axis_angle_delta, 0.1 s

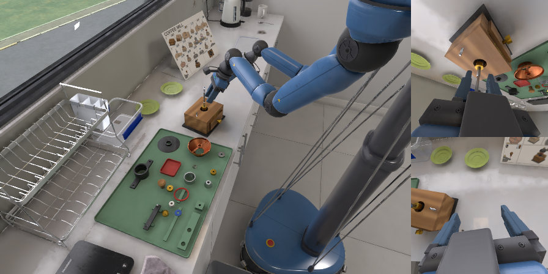R 621 -206 1002, 61 24 -75, 36 -93 0, 94. L 600 6 1003, 34 30 -89, -66 75 0, 35. Base. Camera 91 845 1737, 37 -59 -71, -84 -54 1

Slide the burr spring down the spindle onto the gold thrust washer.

right position: 0.0 0.0 0.0
left position: -1.5 0.1 2.2; rotation: 0.00 0.01 1.00 2.0
base: 0.0 0.0 0.0
